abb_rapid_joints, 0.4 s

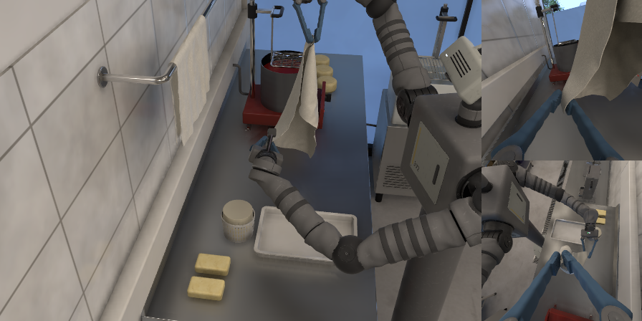R joints -6 122 38 82 -76 139 -119, 357 -358 551, -1 55 -83, 100 7 3, 2. L joints 59 -5 -58 71 -94 59 -90, 497 -325 210, -18 -95 -24, -91 25 -34, 2. Camera 731 1034 1168, -9 -80 -60, -99 12 -2
T_ROB_R: MoveAbsJ [-5.7,122.4,38.4,82.4,-75.9,139.4,-118.5], vmax, fine, tool0;
T_ROB_R: g_MoveTo 2.1;
T_ROB_L: MoveAbsJ [59.0,-5.1,-58.3,70.6,-93.7,59.0,-89.6], vmax, fine, tool0;
T_ROB_L: g_MoveTo 1.6;

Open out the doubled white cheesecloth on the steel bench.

T_ROB_R: MoveAbsJ [10.4,119.1,25.0,93.3,-93.7,150.7,-134.0], vmax, fine, tool0;
T_ROB_R: g_MoveTo 0.0;
T_ROB_L: MoveAbsJ [64.3,-7.7,-62.3,70.0,-101.9,52.2,-90.7], vmax, fine, tool0;
T_ROB_L: g_MoveTo 0.0;
